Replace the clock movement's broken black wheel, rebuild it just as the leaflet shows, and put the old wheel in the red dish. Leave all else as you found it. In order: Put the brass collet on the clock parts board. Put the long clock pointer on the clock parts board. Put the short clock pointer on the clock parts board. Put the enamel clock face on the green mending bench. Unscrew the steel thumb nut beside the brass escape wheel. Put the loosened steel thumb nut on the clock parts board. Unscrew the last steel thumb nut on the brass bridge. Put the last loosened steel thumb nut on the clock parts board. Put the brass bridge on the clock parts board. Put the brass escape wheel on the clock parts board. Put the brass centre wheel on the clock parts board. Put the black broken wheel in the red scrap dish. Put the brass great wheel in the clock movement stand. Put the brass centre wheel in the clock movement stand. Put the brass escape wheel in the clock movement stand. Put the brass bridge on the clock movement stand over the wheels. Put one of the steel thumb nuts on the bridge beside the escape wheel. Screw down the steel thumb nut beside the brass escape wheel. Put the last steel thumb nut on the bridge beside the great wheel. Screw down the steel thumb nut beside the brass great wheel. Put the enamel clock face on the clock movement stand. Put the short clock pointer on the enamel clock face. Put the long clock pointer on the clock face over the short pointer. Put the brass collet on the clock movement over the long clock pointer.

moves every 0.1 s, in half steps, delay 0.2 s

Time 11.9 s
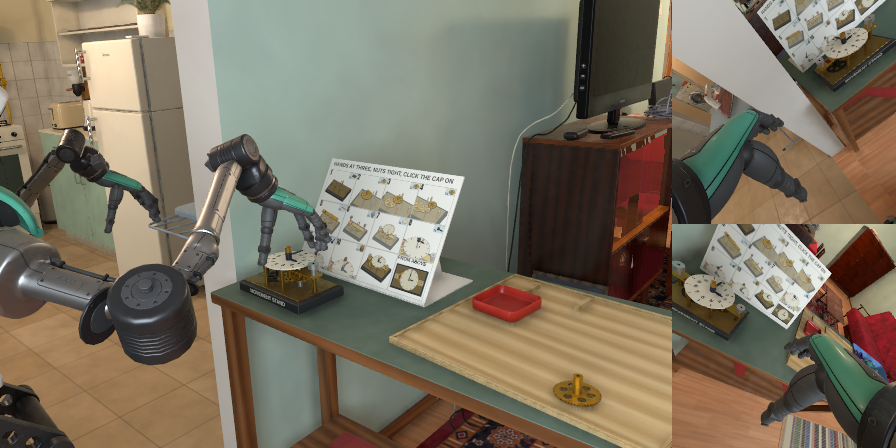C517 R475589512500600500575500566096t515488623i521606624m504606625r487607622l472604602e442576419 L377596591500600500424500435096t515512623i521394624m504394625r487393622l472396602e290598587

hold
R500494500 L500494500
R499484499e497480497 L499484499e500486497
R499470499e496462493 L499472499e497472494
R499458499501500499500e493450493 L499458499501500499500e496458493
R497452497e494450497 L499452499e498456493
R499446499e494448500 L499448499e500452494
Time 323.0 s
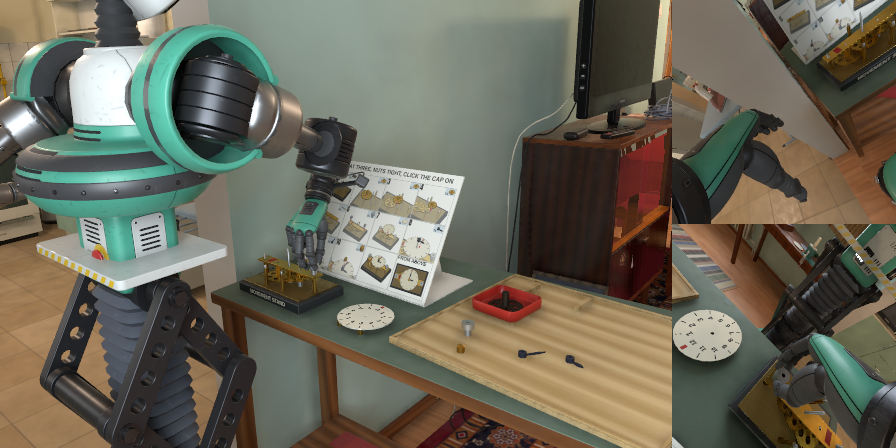C517 R482616567501600501451501413017t515531623i524561625m506566625r490540564l479539558e494544512 L388612595500600500432500427096t515512623i521394624m504394625r487393622l472396602e322557510

R500500500503572499500r500500497l500500498e552510461
R498500499503596499500i499494498r500500497l500500498
R498500499502606501500m500494498r500500497l500500498
R500502500503608502500t501512497i499493498l500501498e571526407
R500502500503608502500t501510497i499494498r500501498l500501498
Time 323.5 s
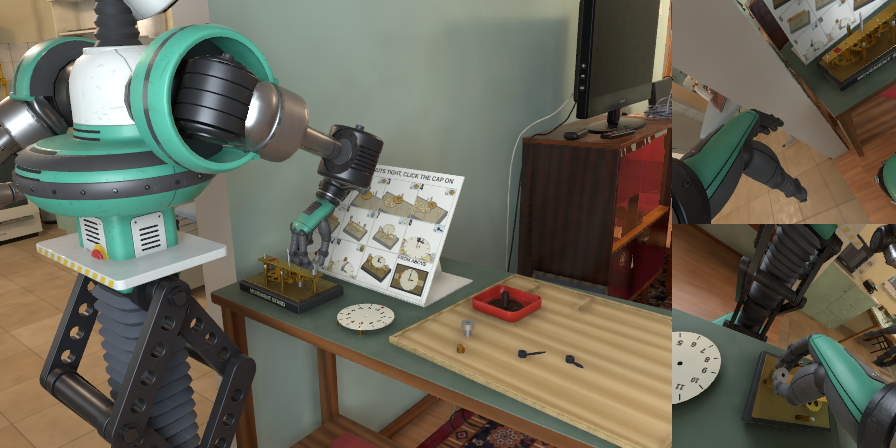C517 R482616567502600501410502457016t515532624i524561625m506566625r490540560l479539554e505547504 L388611595500600500432500427096t515512623i521394624m504394625r487393622l472396602e322557510

R500502500502608501500t500511497i498493498
R499502502502606501500t501513495i498492497m499493497l500501499
R500502500503604499500t501514495r499501499l500501499
R500502500503600499500e510524425
R497502501503598502500r499501499e481558432
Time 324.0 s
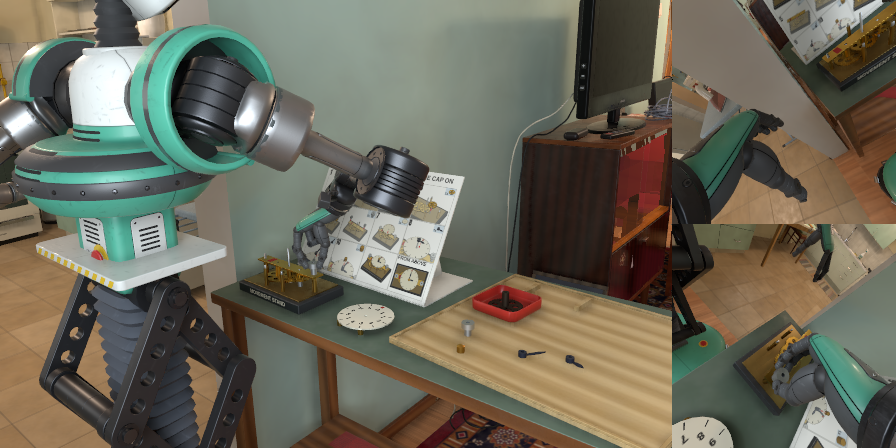C517 R482616567502600500415501553016t516532624i524561625m506565625r491541557l479541552e520552479 L387611595500600500432500427096t515512623i521394624m504394625r487393622l472396602e322557510

R499502502502600501500e464568445
R500502500501600498500
R502502501501602498500r500502499
R502502501501606498500
R502502501501608498500
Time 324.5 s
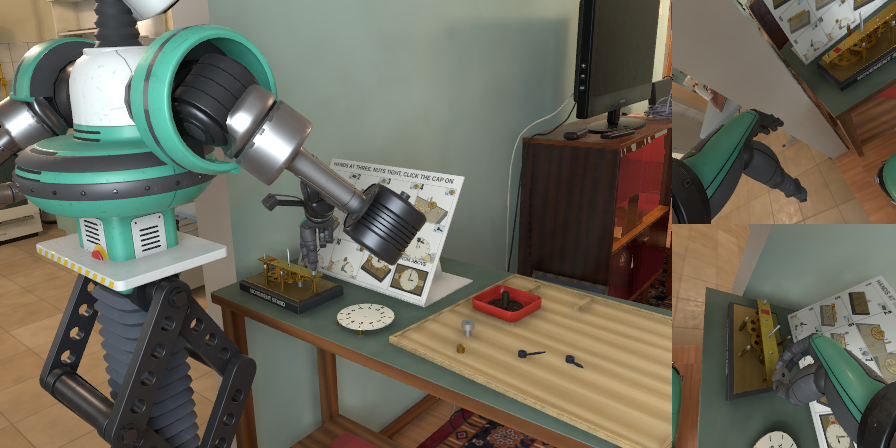C517 R482615567501600501491499600015t515532623i524561625m506565625r490542556l478541551e515564463 L387611595500600500432500427096t515512623i521394624m504394625r487393622l472396602e322557510

R503504499501608498500
R504502498499596497500
R504502498499572497500
R504502498499542497500t500507498i499495499m500497499
Rt499500500i500499500m500501500
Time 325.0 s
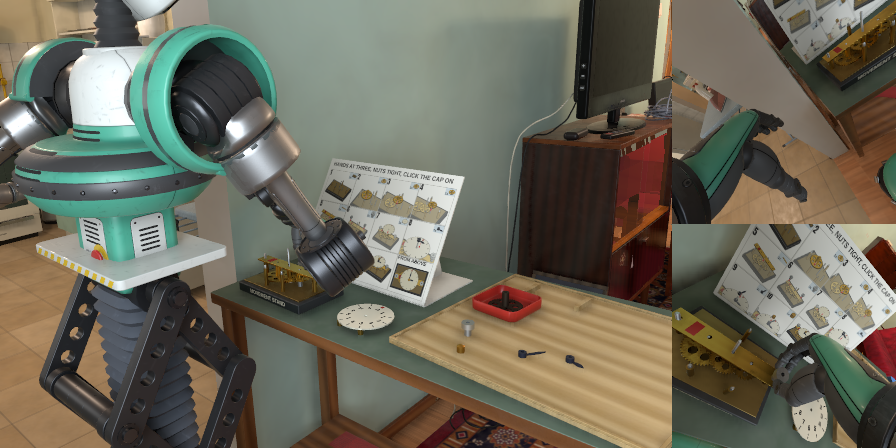C517 R482616567500600502575499566015t516532623i524561625m506565624r490543556l478542551e497578469 L387612595500600500432500427096t515512623i521394624m504394625r487393622l472396602e322557510

R504502498498492499500t500499500i500501500
R502502497498472499500t500499500i500502500m500502500
R502502497497444498500t500499500i500502500m500503500e549480470
R501502498496414500500t499498500i500502500m500503500
R500500500497396501500t499493500i499508499m500505500r500498504l500500502
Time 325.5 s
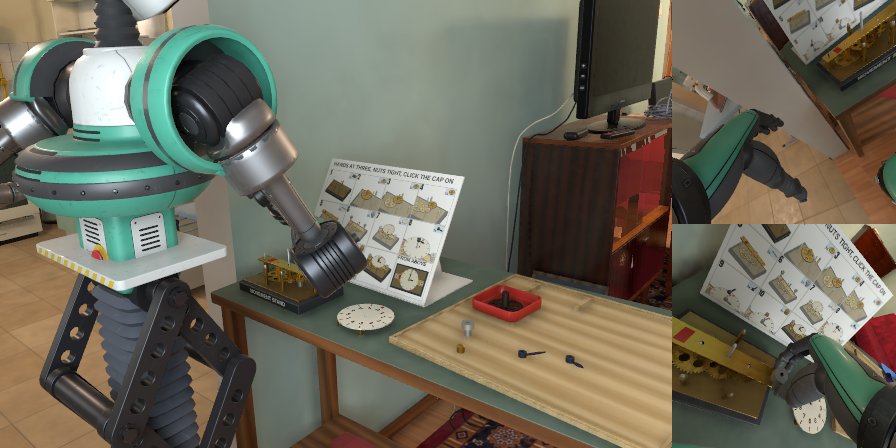C517 R482616567501600502574498567020t516530624i525564625m506566624r490543556l478541551e494579471 L388612595500600500432500427096t515512623i521394624m504394625r487393622l472396602e322557510

R498500499499390502500t499492500i499507500l500499503
R498498499498390503500t499495500r500498507l501498506e572436486
R500498500498392503500m501501501r500500504
R502498501501396503500r500500504l500500503
R503496502501398503500l500500502
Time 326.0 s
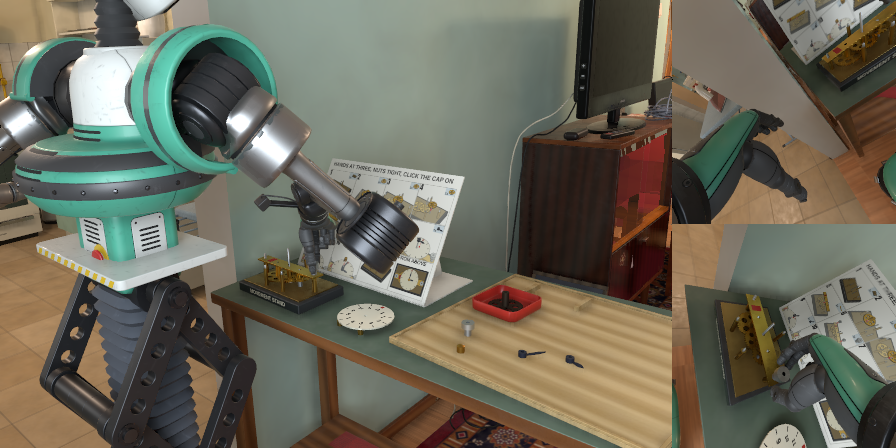C517 R482616567502600500488500599034t515522624i524572625m506572625r490541562l479540556e513567463 L388611595500600500432500427096t515512623i521394624m504394625r487393622l472396602e322557510

R503496502498398503500r500500502l500500502
R501496503498394503500
R501496503500392504500r500499501
R500496504501390503500r500499501e472476594
R498496503499390502500t500503501i500496500m500496500
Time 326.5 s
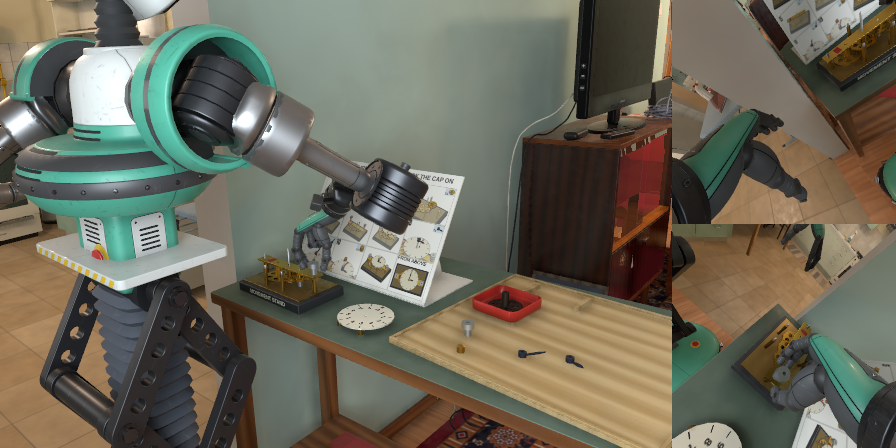C517 R483616567503600500412502547035t515522624i524572625m506572625r490541565l478540559e518557474 L388611595500600500432500427096t515512623i521394624m504394625r487393622l472396602e322557510

R498496503499390502500t500504501i500495500m500495500
R498496503499390502500t500504500i500495500m500495500
R501496503497390501500t500505500i500495500m500494500
R499496502497398501500t500505500i500495500m500495500e433454582
R501494503498420499500t500505500i500495500m500500499
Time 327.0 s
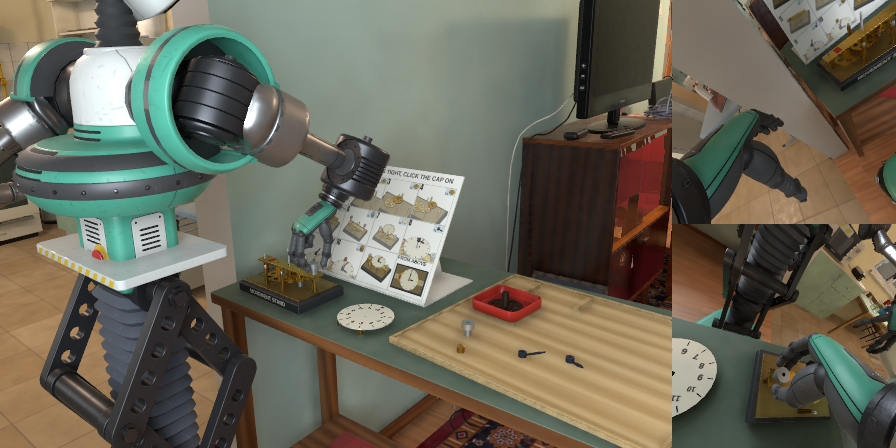C517 R482616567501600502414502449026t515526624i524566625m506567626r490540566l478540559e506550500 L388612595500600500432500427096t515512623i521394624m504394625r487393622l472396602e322557510

R503494502498454499500t500505500i500495500
R502498501500498500500t500502499i499499499m500497499
R500500500502540501500t501507498i499496499m500493499r500500499l501500499
R498500499502576501500t501510497i499495498m500492499r500500497l501500497
R500500500502598501500t501511497i499494498m499493498e571520432
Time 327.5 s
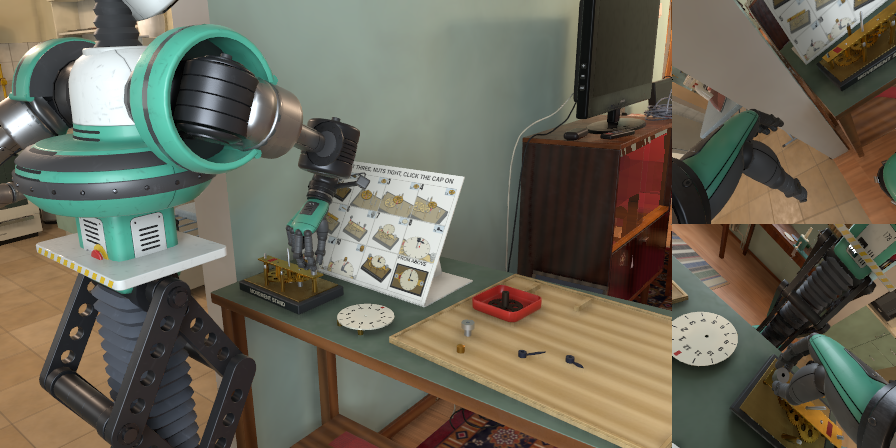C517 R482616568501600501441502419018t515531625i524563626m507565625r490540566l478540559e496544511 L387612595500600500432500427096t515512623i521394624m504394625r487393622l472396602e322557510

R500500500502606501500t501512496i499494498m499492497r500500497
R500500500502608501500t501514496i498493498r500500497l500500498
R500500500502610501500t501515495i498492497m500491496l500500498
R500500500503610499500r500500497l500501498
R500500500504606500500i499492498r500501497l500501498
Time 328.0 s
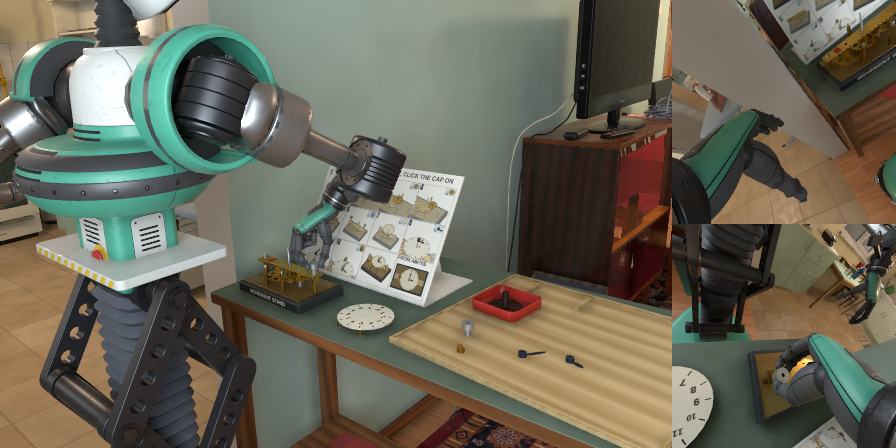C517 R482616567502600500400502499016t515532624i524562625m506564625r490540561l479540555e512550493 L388611595500600500432500427096t515512623i521394624m504394625r487393622l472396602e322557510

R500500500504604500500t501515495i499493498l500501498
R500500500503600502500e500536427
R500502500503596502500r500501498l500501498e481554436
R500502500503596499500
R500502500501598498500
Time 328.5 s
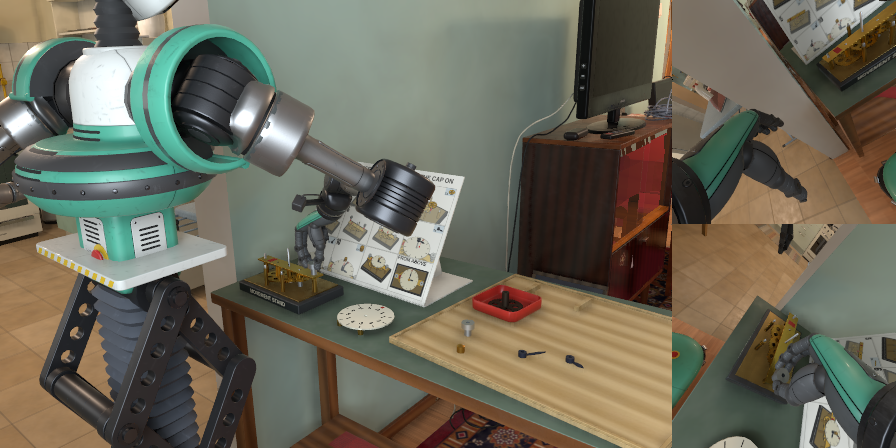C517 R482616567501600501443500582015t515532624i524561625m507564625r490541558l478541553e520556470 L387612595500600500432500427096t515512623i521394624m504394625r487393622l472396602e322557510

R502502501501600498500r499501499
R502502501501604498500
R503502499501608498500
R503502499501610498500
R503502499501594498500
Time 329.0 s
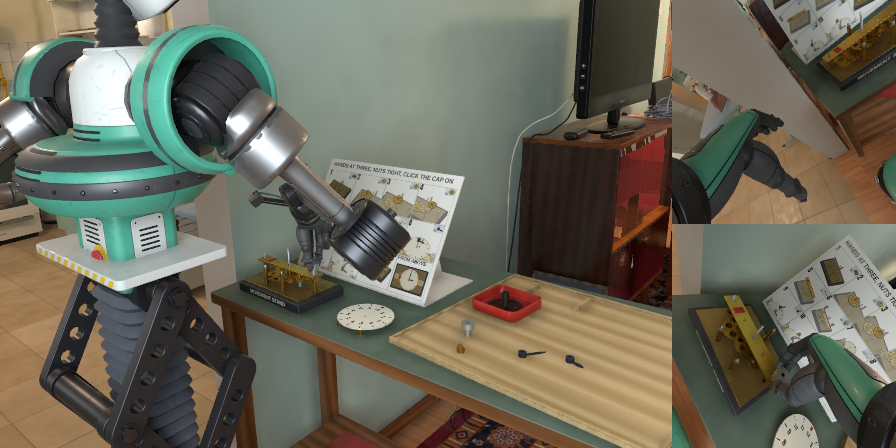C517 R482616567500600501532499595016t515532624i524561625m507564625r490542556l478542551e510570464 L387612595500600500432500427096t515512623i521394624m504394625r487393622l472396602e322557510

R502502497499570497500
R502502497499540497500
R502502497499516497500
hold
hold
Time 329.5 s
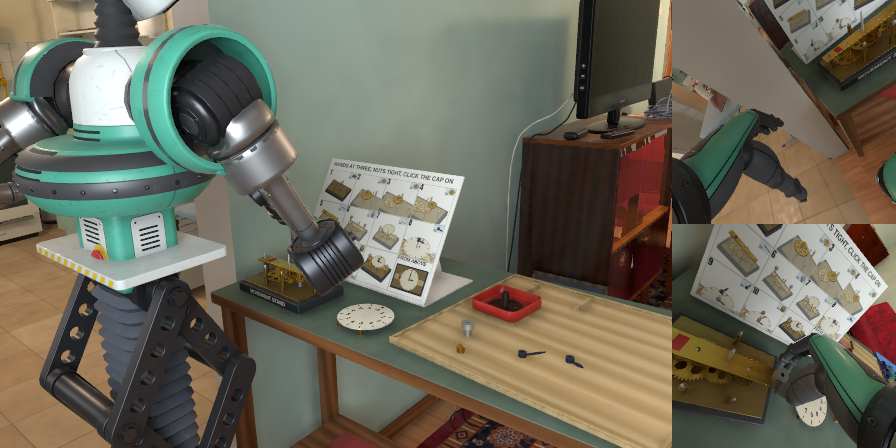C517 R482616567501600502583498555016t516532624i524562625m507564625r490542556l478542551e493579473 L387612595500600500432500427096t515512623i521394624m504394625r487393622l472396602e322557510

Rt499514496r500501500
R502502497497496501500t499507498i499496499m499495498
R502502497497492501500t500499500i500501500m500501500r500499500
R502502497500476500500r500499500
R502502497500458500500t500499500i500502500m500502500
R501500498497428501500t499498500i500502500m500502500e558474462
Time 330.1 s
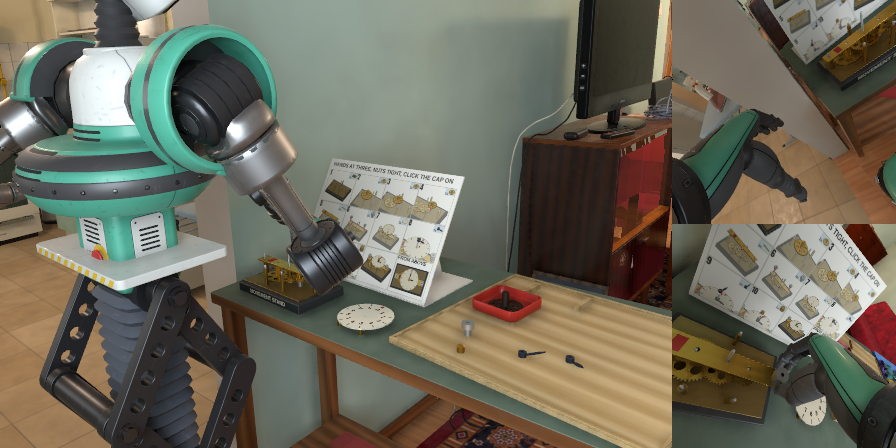C517 R482616567501600501583499556017t517531624i524563625m507564625r490542556l478542551e493579473 L387612595500600500432500427096t515512623i521394624m504394625r487393622l472396602e322557510

R500500500497402501500t499497500i500503500m500504500
R500498500499392502500t499493500i500507500m500506500r500499502l500500502
R498498499499390502500i499507499r500499506l501498505e574440475
R497496501501392503500t499496500i499504500r500499505l500499503
R500496500500396504500t499498500l501498505
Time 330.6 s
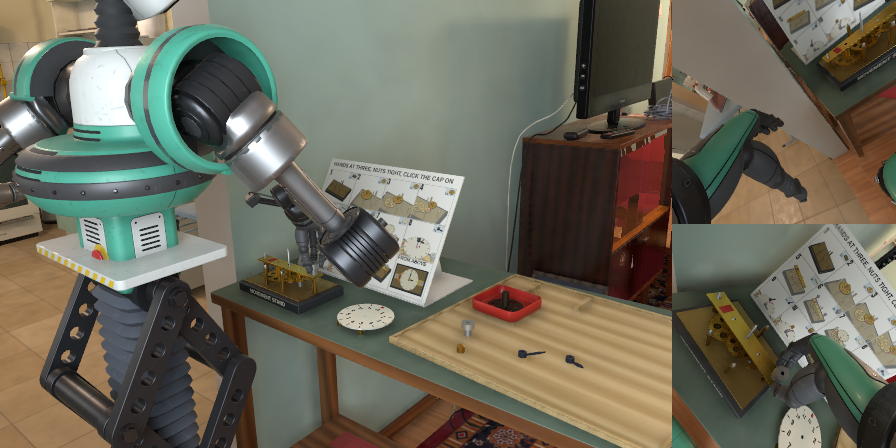C517 R482616567502600500528500596027t516526624i524568625m507569625r490541557l478542551e507572464 L388612595500600500432500427096t515512623i521394624m504394625r487393622l472396602e322557510

R502496501500400504500r500500502
R502494504501400503500r500500502
R502494505501398503500r500500502l500500502
R500496504500394504500r500500502
R498496503500390504500r500500502
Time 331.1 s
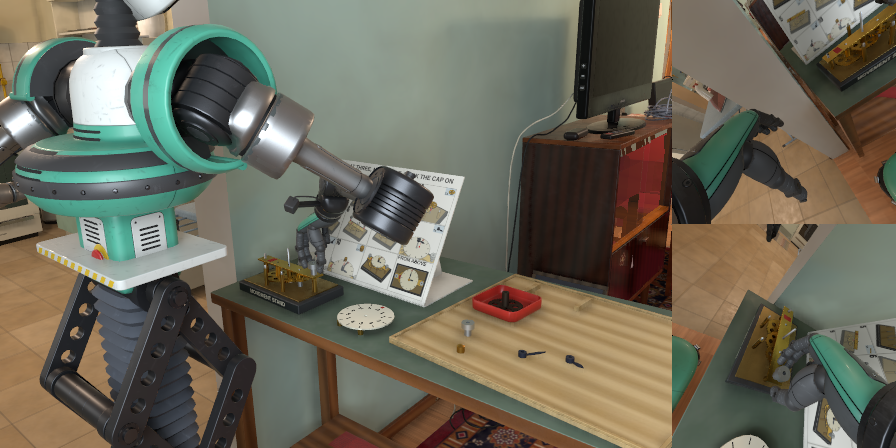C517 R482616567503600500438502578035t515522624i523572625m507572625r490540563l479539558e519558469 L388612595500600500432500427096t515512623i521394624m504394625r487393622l472396602e322557510

R498494503501390503500i500499500r500500502e467474599
R500494504499390502500t500504500i500495500m500495500
R502496505499390502500
R498496503499390502500t500504500i500495500m500495500
R498496503499392502500t500504500i500495500m500495500e432458588
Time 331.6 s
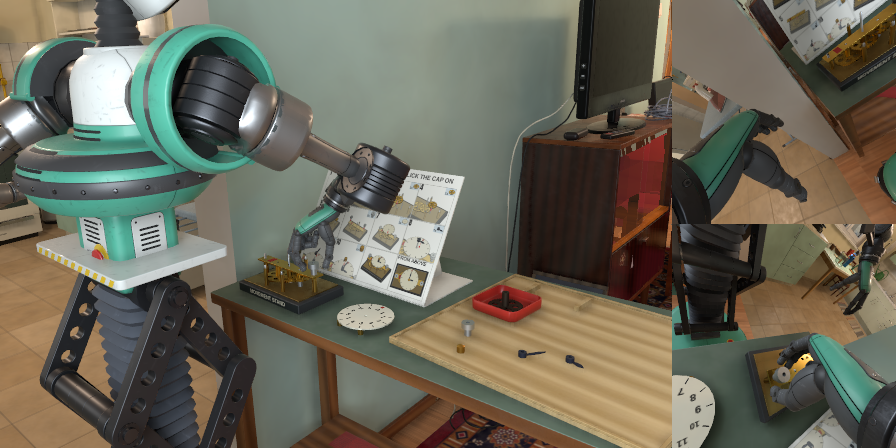C517 R483616567502600501401502489033t515523624i523571625m507571625r490540566l478539559e512552492 L388612595500600500432500427096t515512623i521394624m504394625r487393622l472396602e322557510

R501496503500406500500i500495500m500495500
R502494504500430500500t500504500i500495500m500495500
R501496503500472500500t500504500i500494500m499500500
R502498501500516500500t500504500i500499499e506494497
R503500499500556500500t500503499i500496498m500496498
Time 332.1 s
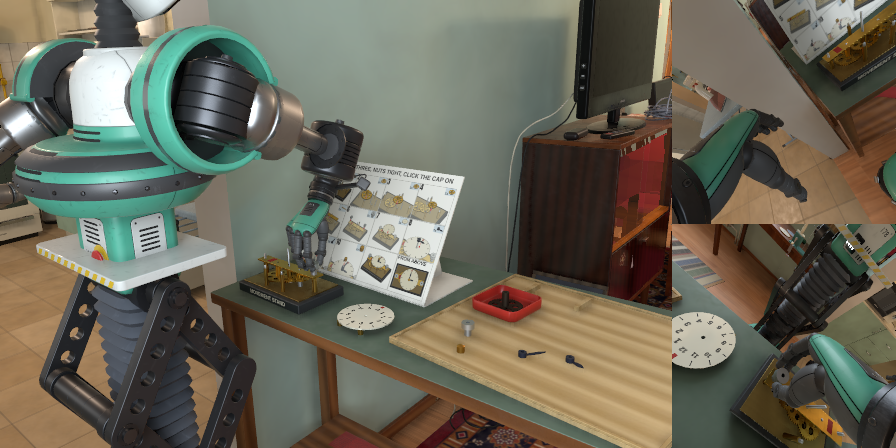C517 R482616567501600501445502416020t515529624i524564626m507564626r490540566l478539559e496545511 L387612595500600500432500427096t515512623i521394624m504394625r487393622l472396602e322557510

R502500501503588499500t501509497i499494498m500492497r500500498l501500498
R498502499503604499500t502515495i498490497m500489496r500500497e577524422
R498500499502608501500m499488496r500500497l501500497
R499500502503608502500t502514496r500500497
R501500503503610502500r500500497l501500498
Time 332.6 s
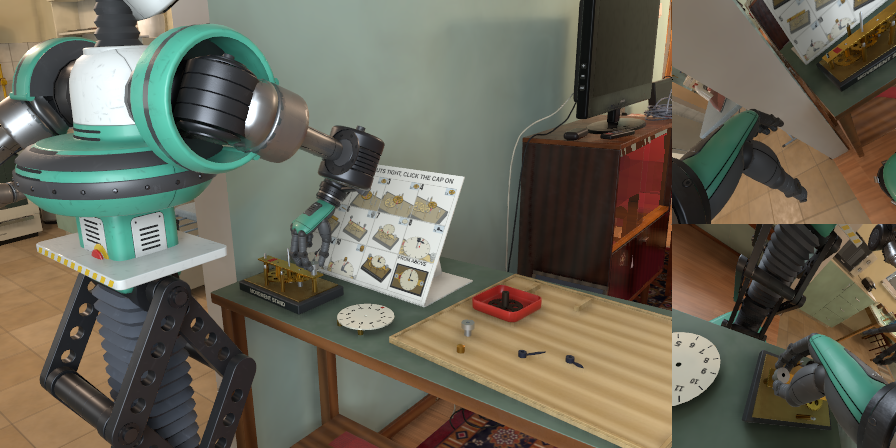C517 R482616567502600501409503458016t515532624i524562625m506564625r490540564l479539558e507547501 L388612595500600500432500427096t515512623i521394624m504394625r487393622l472396602e322557510

R502500501503608502500m500491496r500500497l500500498
R502500501504606500500t501515495r500500497l500500498
R502500501504604500500e517522418
R499500502504604500500r500501497l500501498e488554424
R499500502503604499500e457580434
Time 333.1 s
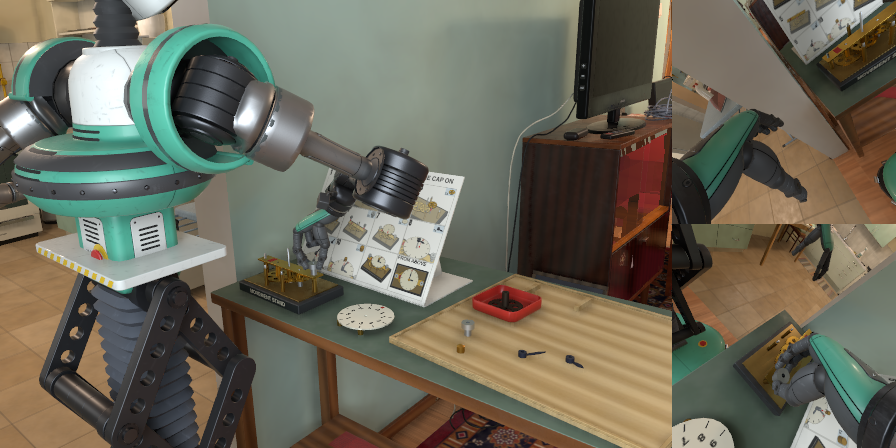C517 R482616567502600500416502554016t516531624i524561625m506563625r490540560l479539554e520553476 L387612595500600500432500427096t515512623i521394624m504394625r487393622l472396602e322557510

R502500501503604499500
R503502499503604499500r500501499l500501499e443564475
R503502499503606499500
R503502499501610498500
R503502499501610498500t500514496r499501499l500501499
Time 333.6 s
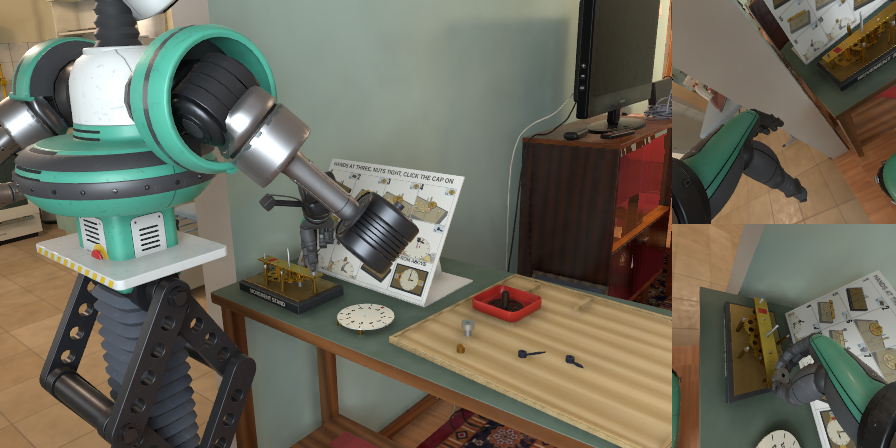C517 R482616567501600501496499600015t516532624i524561625m506563625r490541557l478541552e511569462 L387612595500600500432500427096t515512623i521394624m504394625r487393622l472396602e322557510

R502502497501600498500
R502502497499576497500e446518543
R502502497499548497500t500509497i499495498m500494498e478502536
Rt500501500i500499500m500499500
R503502495498496499500t500499500i500501500m500501500
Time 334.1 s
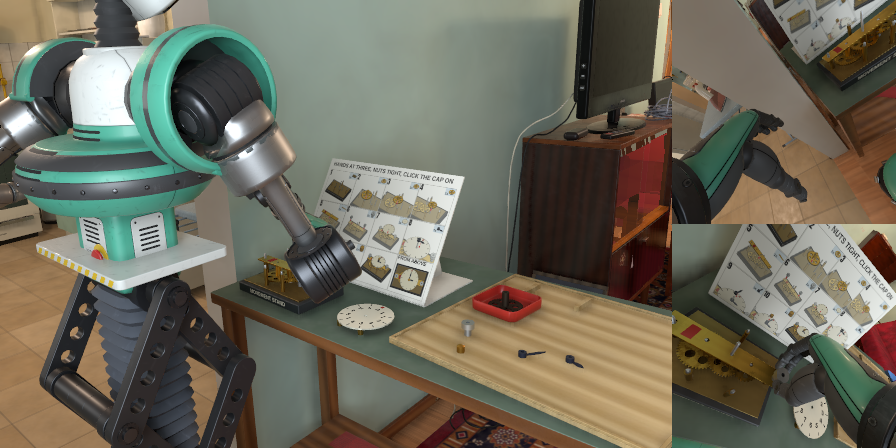C517 R482616568500600502577499563016t516532624i524561625m506563625r490542556l478542551e491581470 L387612595500600500432500427096t515512623i521394624m504394625r487393622l472396602e322557510

R503502495498474499500t500499500i500502500m500502500
R501502498498450499500t499499500i500502500m500502500
R500500500497420501500t499498500i500502500m500503500e566472461
R498500499497398501500t499493500i499507500m500506500r501499502l501498502
R498498499497390501500i499508500r500499503l500499503
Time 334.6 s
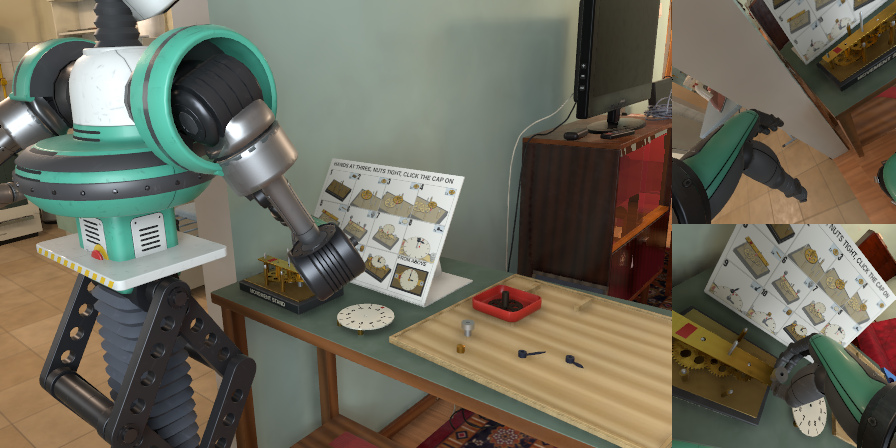C517 R482616567502600501571498570021t517529624i524565625m506565625r490542556l478542551e495580469 L388612595500600500432500427096t515512623i521394624m504394625r487393622l472396602e322557510

R498496499499390502500i500505500m500504500r500499507l500499504
R500496500501392503500r500499506
R501498503500394504500l501498504
R501496503500398504500r500500502l501499504e537444540
R502496501501398503500r500500502l501499503
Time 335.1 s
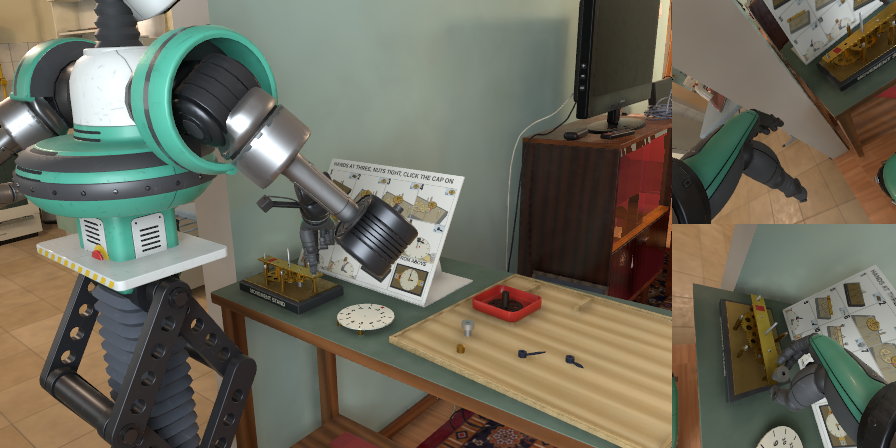C517 R482616567503600500482500598035t516522624i524572626m506572625r490540562l478541555e513567463 L388611595500600500432500427096t515512623i521394624m504394625r487393622l472396602e322557510

R502496504501396503500r500500502
R501496503498392503500l500500501
R498494503499390502500
R498496503499390502500t499502500i500496500m500497500
R500496504499390502500t499504500i500494500m500495500
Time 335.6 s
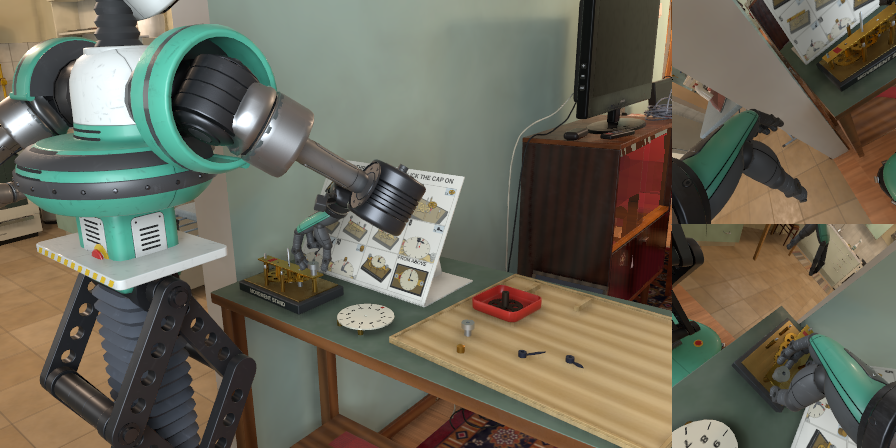C517 R483617567502600500409502541035t516522624i524572626m506572625r490540566l479539559e516557478 L388612595500600500432500427096t515512623i521394624m504394625r487393622l472396602e322557510

R500496504499390502500i500494500m500495500
R498496503499390502500t500504500i500494500m500495500e434458596
R499496502497394501500t500504500i500494500m500495500e436450585
R501494503498416499500i500494500m500495500
R501494503500442500500t500504500i500494500m500499500
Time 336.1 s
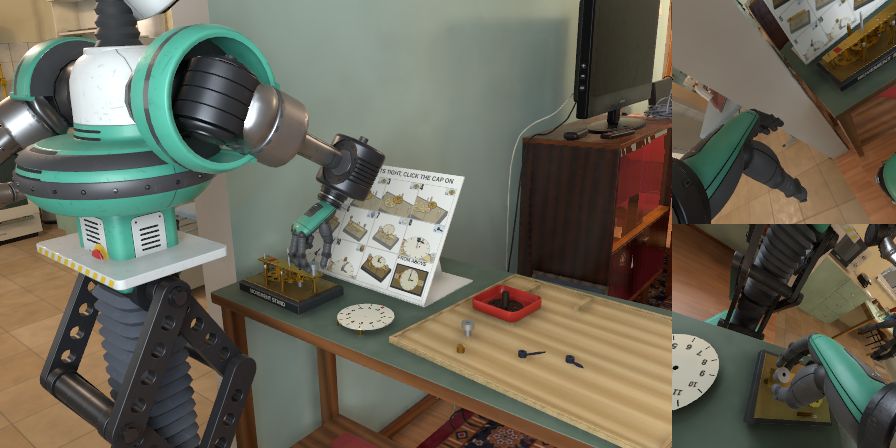C517 R482617567501600501417502444025t515526624i524565626m506566625r490540566l478539559e503549504 L388612595500600500432500427096t515512623i521394624m504394625r487393622l472396602e322557510

R502496501500468500500t500504500i499499499m500500499
Rt500501500
Rt501505498i499494498m500494498
Rt501511497i499490498m500490497r500500497l501500497
R501500503500504500500t502516495i499488497m500488496
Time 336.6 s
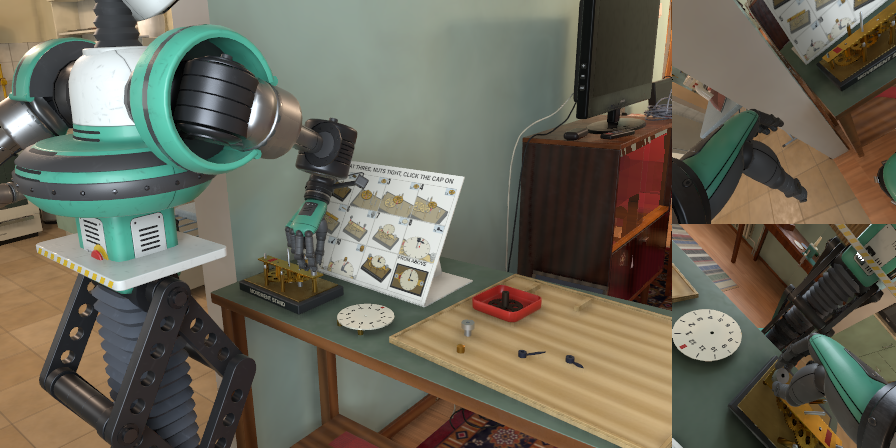C517 R482616567501600501452502413019t515530625i524562626m506566626r490540566l478539559e495544512 L387612595500600500432500427096t515512623i521394624m504394625r487393622l472396602e322557510

R501500503500520500500i498490497r500500497
R501500503500542500500m499489496r500500497l501500498
R502500501502572501500l501500498e551512458
R500500500503596502500r500500497l500500498
R500500500503608502500r500500497l500500498
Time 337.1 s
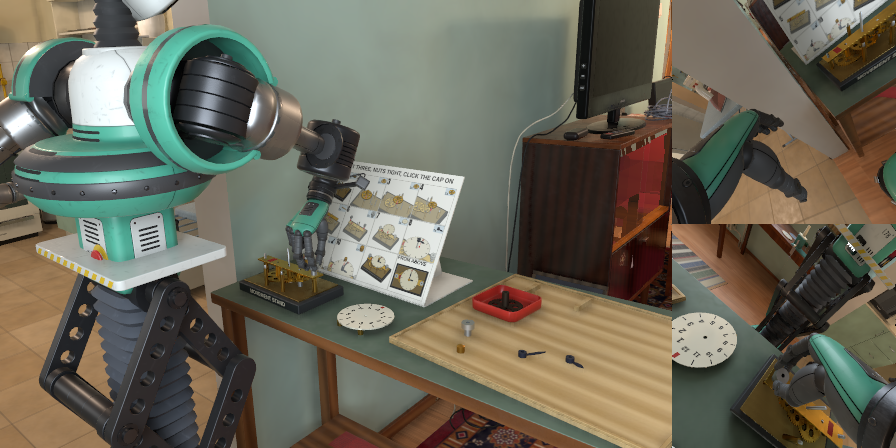C517 R482616567502600501439501421015t515531624i524559626m507564626r490540562l479539556e496545511 L387612595500600500432500427096t515512623i521394624m504394625r487393622l472396602e322557510

R499500502502610501500e569528403
R501500503502610501500r500501498l500501498
R502502501503610502500
R502502501504608500500e544510403
R502502501503606499500t501515495r499501498l500501499
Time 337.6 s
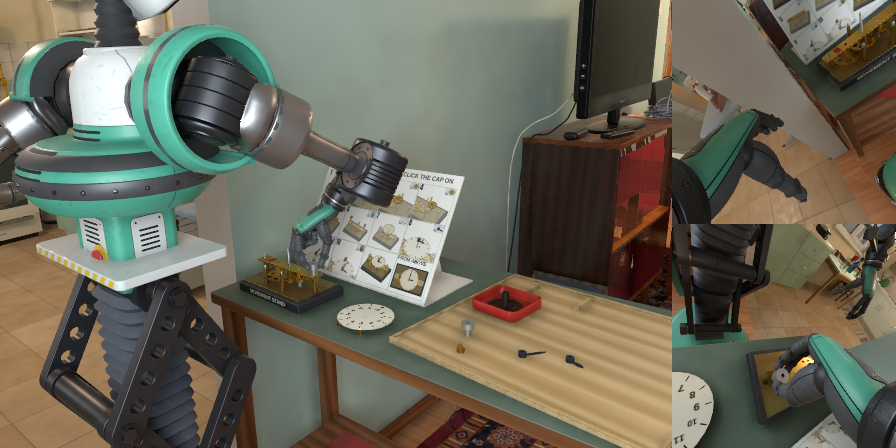C517 R482616567502600500400502505015t515531624i524559626m506563626r490540558l479540553e514552489 L387611595500600500432500427096t515512623i521394624m504394625r487393622l472396602e322557510

R500502500502606501500e508528422
R500502500503604502500e476568424
R501502498504604500500t501515495r500502499l500501499e458574440
R501502498503606499500
R501502498501606498500
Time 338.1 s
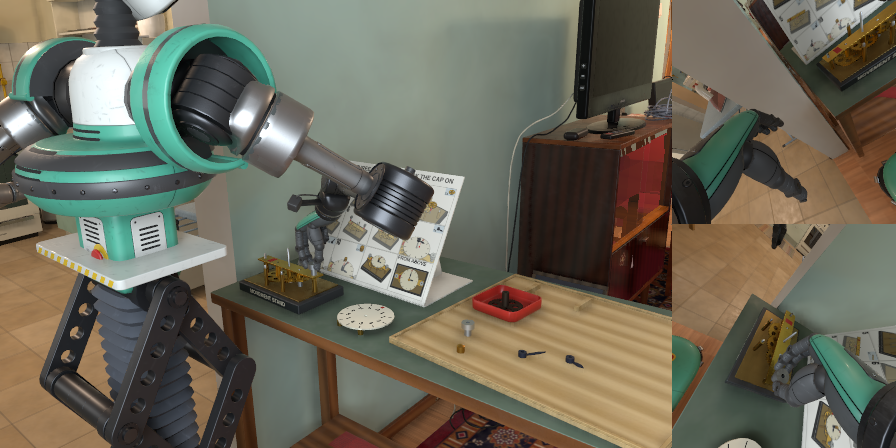C517 R482616567501600500448500586015t515531624i524559626m506563626r490541556l478541551e518560467 L387612595500600500432500427096t515512623i521394624m504394625r487393622l472396602e322557510

R503502499501608498500
R504504498503610499500
R502504497503610499500
R502502497501594498500
R502502497499568497500t501513496i498492497m500491496e454514541
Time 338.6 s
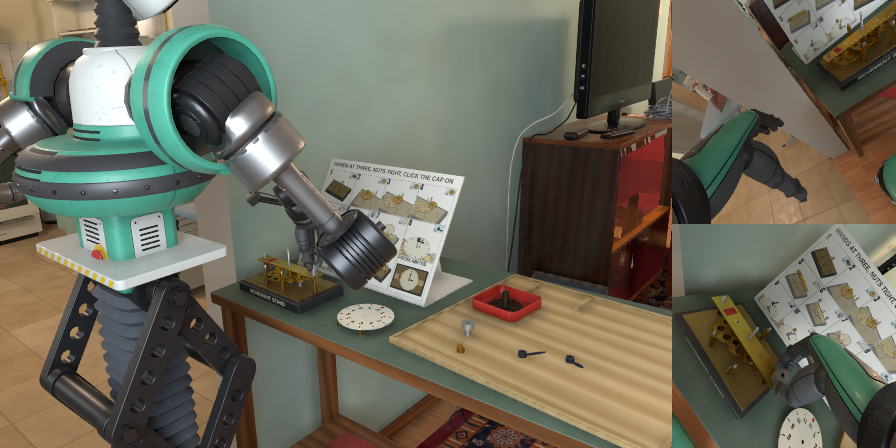C517 R482616568500600501543499590015t515531624i524559626m506563626r490543556l478542551e503576464 L387612595500600500432500427096t515512623i521394624m504394625r487393622l472396602e322557510

R503504495499538497500t500506499i499496499m500496499
R503502495498512499500t500499500i499500500m500501500
R501502494497488501500i500501500e516494495
R500504496498468499500t500499500i500501500m500502500
R502504497498440499500t500498500i500502500m500502500
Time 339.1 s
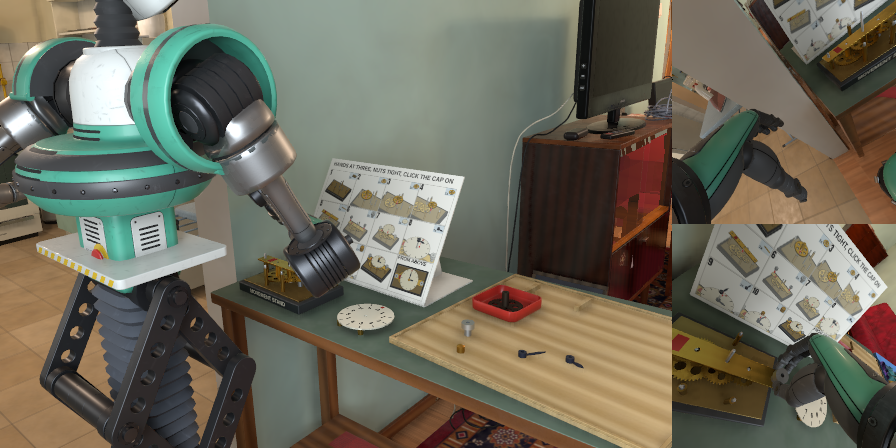C517 R482616568501600502582498557017t515530624i525561626m506564626r490543556l478542551e492580472 L387612595500600500432500427096t515512623i521394624m504394625r487393622l472396602e322557510

R501500498497410501500t500496500i500503500m500504500
R499498497497394501500t500491500i500511499m500507500r500498504l500498504e579452458
R499498497499392502500i499510498r500499504l500499503
R500498500498392503500t500497500i499506499r500498507l501498506
R500498500498394503500i499500500m501500499r500500504l501500503
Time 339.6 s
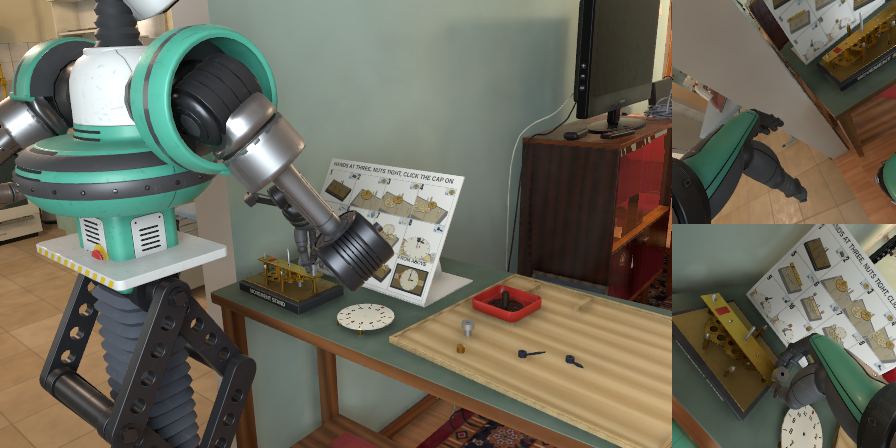C517 R482616567503600500533499595028t515525624i525567626m506569626r490542557l478541552e506573464 L388611595500600500432500427096t515512623i521394624m504394625r487393622l472396602e322557510

R502496501500398504500r500500503l500500503
R503496502500400504500r500500502l500500502e530452540
R503496502500398504500r500500502
R501498503498396503500r500500502
R499498502498392503500l501500501
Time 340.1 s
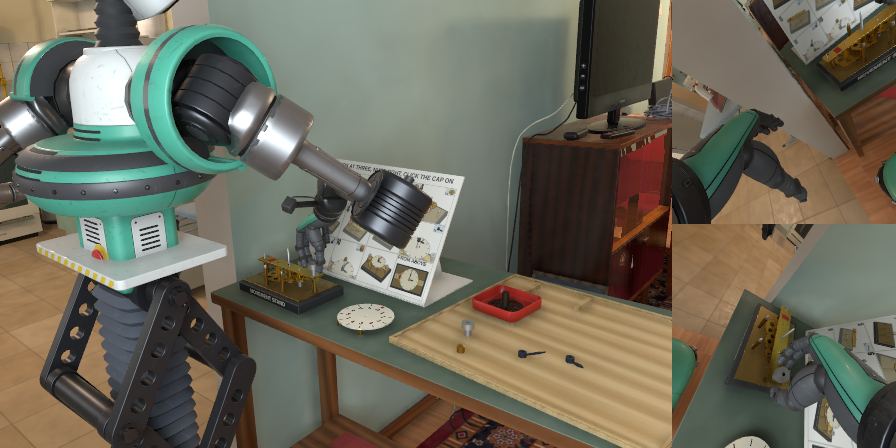C517 R482616567503600500440501580035t515522624i524572625m507571625r490541563l478540558e519559468 L388612595500600500432500427096t515512623i521394624m504394625r487393622l472396602e322557510

R499496502498390503500r500499501
R498496503499390502500t500504500i500495500m500496500r500499501l500499501
R498496503499392502500l500499501
R499496502497392501500i500495500m500496500e437460600
R497498501497390501500t500503500i500495500m500496500
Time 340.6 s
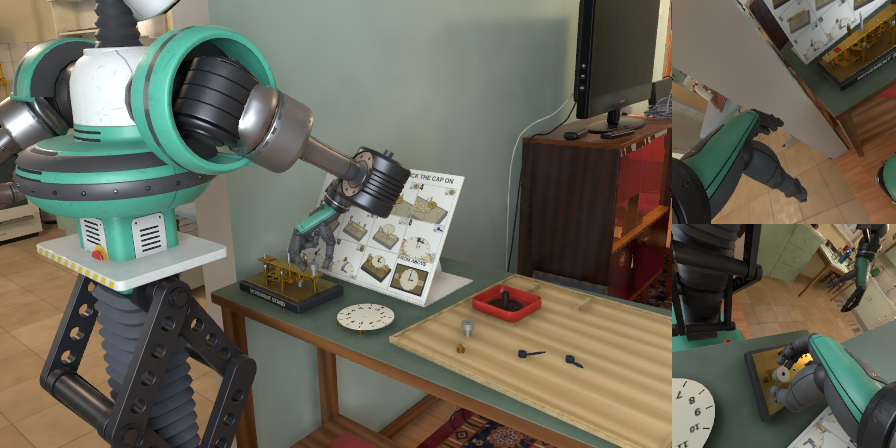C517 R483616567502600502400502493033t515523624i524571625m507571625r490540566l479539559e512554491 L388612595500600500432500427096t515512623i521394624m504394625r487393622l472396602e322557510

R499496502498402499500i500495500m500496500e434458575
R500498500498426499500t500503500i500495500m500501500
R502498501498462499500t500503500i500499500
R503498499498504499500t499503500i500500499
R503498499500540500500t499503500
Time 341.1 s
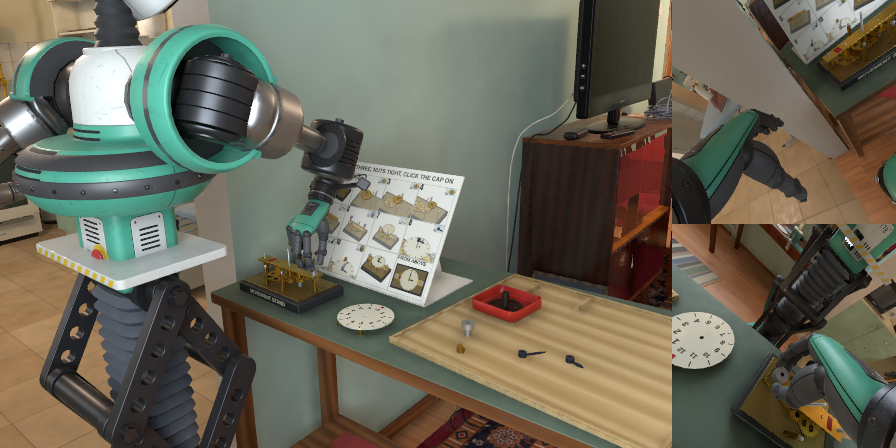C517 R482616568501600502444502417022t516528624i524564626m507566625r490540566l479539560e496544511 L387612595500600500432500427096t515512623i521394624m504394625r487393622l472396602e322557510

R501500498502570501500t500504500
R498502499502586501500i500501500e563518441
R498500499502590501500t500501500
R497500498502592501500t501504499i499498500m500497499r500500499l500500499
R497500498502592501500t501510497i499493498m499494498r500500497l501500497
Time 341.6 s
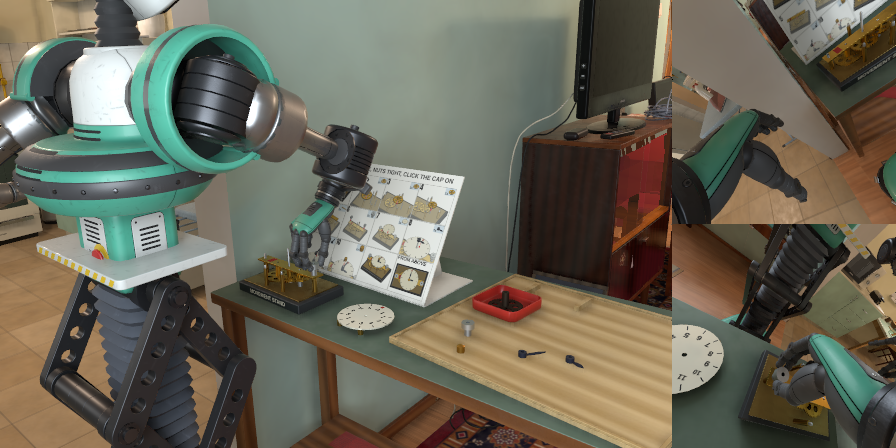C517 R483616568501600501415502447020t515532624i524565625m507568625r490540566l479539560e504547504 L388612595500600500432500427096t515512623i521394624m504394625r487393622l472396602e322557510

R499500497502582501500t503516495i498491498m499492498
R499500497502562501500r500500497l501501497
R498500499502540501500t504516495i499491498r500500497l501500497
R498500499502518501500r500500497l500500498
Rt504513496i499492498m500496499r500500497l500500498
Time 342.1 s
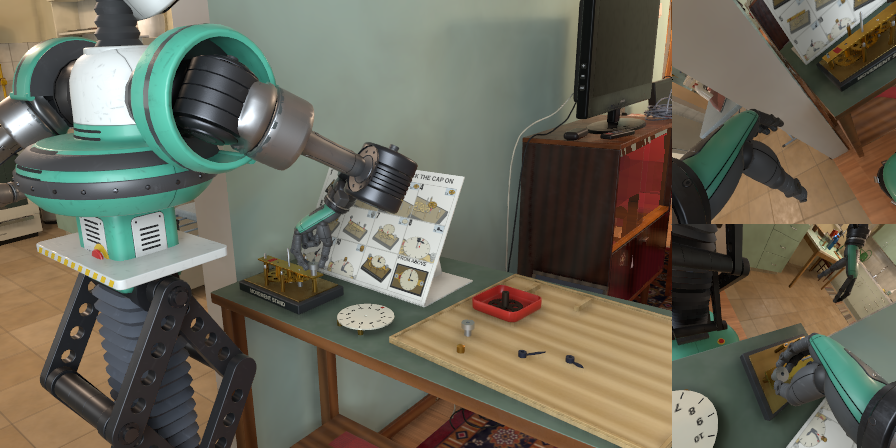C517 R483616567502600501402502520017t513533624i523564625m506564624r490540563l479539557e516552485 L388612595500600500432500427096t515512623i521394624m504394625r487393622l472396602e322557510

Rt504511497i499494498m500497499r500500497l500500498
Rl500501498
R498500499500510500500r500501498l500501498
R498500499500530500500
R499500497500554500500t504513496i498493498r500501499l500501499
